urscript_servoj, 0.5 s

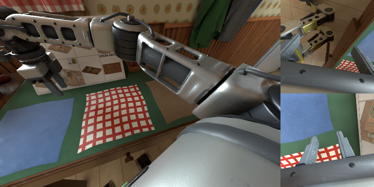R joints 98 -4 -86 55 -86 97 -10, 504 55 853, 0 0 -100, 94 -35 0, 40. L joints 67 115 -49 133 133 -94 -79, 201 328 893, -10 -36 -93, 96 -26 0, 110. Torso joints 231. Base. Head -35 46. Camera 106 -46 1105, 57 -40 -72, -57 -82 0
servoj([1.7025, -0.0755, -1.5052, 0.9524, -1.4952, 1.6969, -0.1758]) # right
rq_move(163) # right
servoj([1.1766, 2.0007, -0.8545, 2.3258, 2.3145, -1.6472, -1.3874]) # left
rq_move(0) # left
set_torso([0.231])
set_base([0.000, 0.000, 0.0000])
set_head([-0.6122, 0.8035])

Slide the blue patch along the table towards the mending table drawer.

servoj([1.7067, -0.1772, -1.5058, 0.8456, -1.4960, 1.6963, -0.2350]) # right
servoj([1.1840, 2.0261, -0.8677, 2.3286, 2.3180, -1.6446, -1.3987]) # left
set_base([0.001, 0.000, -0.0446])
